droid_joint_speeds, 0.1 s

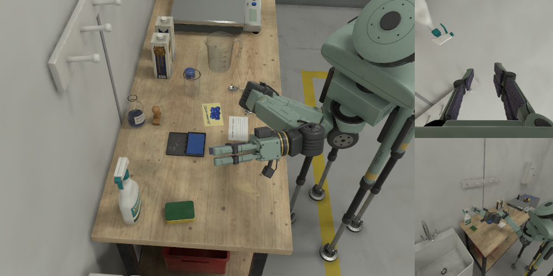R joints 47 112 -57 106 27 -100 102, 812 -36 413, 88 -48 3, 38 73 57, 42. Torso joints 580. Camera 1244 404 1205, -43 -48 -77, -75 66 1

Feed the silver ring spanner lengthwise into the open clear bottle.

[0.02, -0.05, 0.09, -0.12, -0.79, -0.15, 0.69, 0.65, 0.000]
